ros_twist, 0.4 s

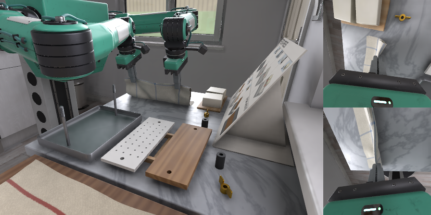R 341 48 869, -1 28 -96, 1 -96 -28, 2. L 539 49 869, -1 28 -96, 1 -96 -28, 2. Base. Camera 793 -641 1089, -39 83 -39, 90 43 1

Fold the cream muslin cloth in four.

right_twist: {linear: {x: -0.002, y: -0.128, z: -0.118}, angular: {x: 0.43, y: 0.00, z: 0.00}}
right_gripper: {position: 0.000}
left_twist: {linear: {x: 0.001, y: -0.128, z: -0.121}, angular: {x: 0.45, y: -0.01, z: -0.02}}
left_gripper: {position: 0.000}
cmd_vel: {linear: {x: 0.000, y: 0.000}, angular: {z: 0.000}}
